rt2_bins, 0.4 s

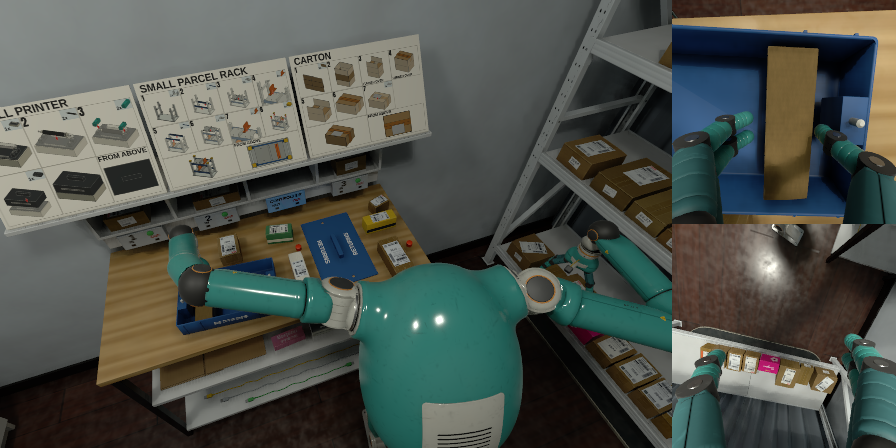R 199 -520 71, 0 0 -100, 87 50 0, 126, tips 0 -75 146, 12 74 147, -12 74 147. L 307 660 62, -25 -3 -97, -12 99 0, 67, tips 0 43 145, 12 -42 147, -12 -42 147. Base. Camera -365 265 1084, 67 -5 -74, -11 -99 -3

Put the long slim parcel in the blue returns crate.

0 128 128 128 128 128 128 0 128 128 128 128 128 128 128 128 128 129 128 121 128 128 128 117 128 128 128 128 128 128 128 128 128 128 128 128
